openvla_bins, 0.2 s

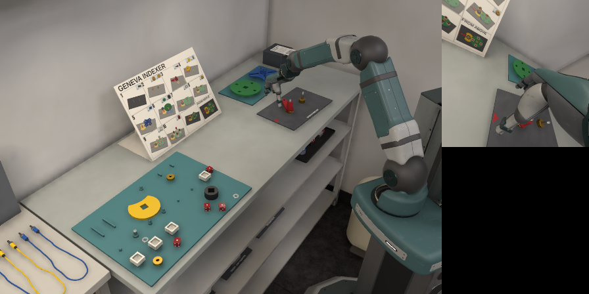R 207 -194 1675, 0 80 60, -42 -54 73, 65, tips 15 -9 124, 16 98 126, 6 44 74. Base. Camera 960, -1 -80 -60

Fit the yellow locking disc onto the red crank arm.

128 128 128 128 128 128 173 128 128 128 128 128 128 128 128 128 128 128 152
